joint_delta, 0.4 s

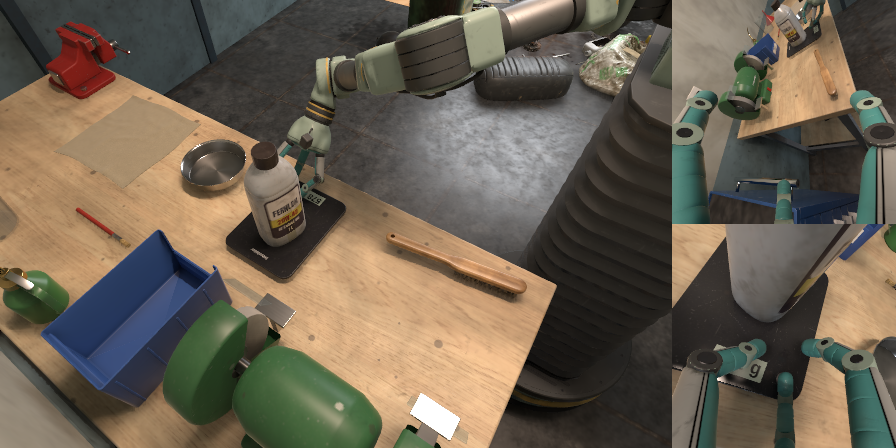R joints 87 29 125 84 102 91 117, 443 -651 44, 67 -5 -74, -7 -100 1, 41, tips 0 -30 147, 26 15 147, -21 14 145. L joints 38 46 -28 144 -131 75 -114, 402 68 274, 40 -81 -43, -92 -34 -21, 142, tips 0 82 147, 71 -41 147, -71 -41 147. Torso joints 479. Camera 866 -209 707, -47 -37 -80, -57 82 -4

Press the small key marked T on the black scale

R565503453547436539480509t500499500i500500500m486503504 L500501501502500500501500
